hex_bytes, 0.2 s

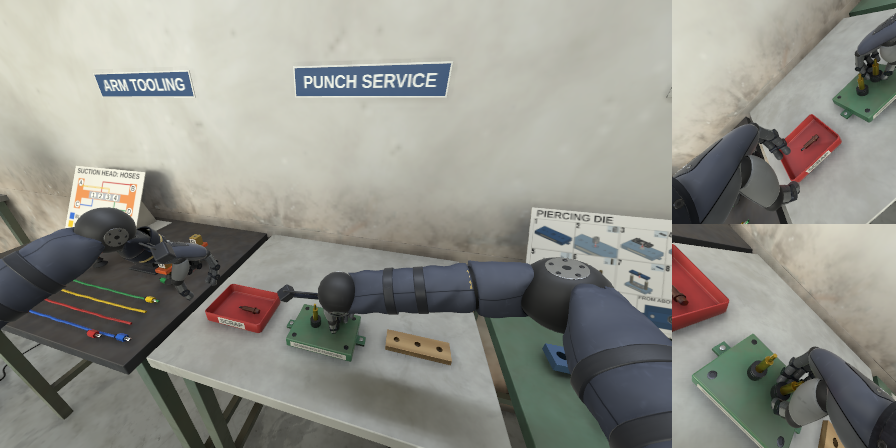R -4 500 432, -1 100 -1, 7 1 100, 19, tips 15 30 124, 21 65 125, 4 63 125, -13 60 122, -27 62 109. L -311 383 434, 0 100 0, -43 0 -90, 40, tips 15 -19 124, 24 -74 125, 6 -75 126, -10 -40 66, -21 -39 60. Base. Camera 548, 0 46 89, 100 0 0

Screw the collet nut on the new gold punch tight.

7FF8047FE7FC7FDD22F5B8008008008008008008008008008008008008008008008067FF800800800800967800800800800800800800800800800800800800800800800800800
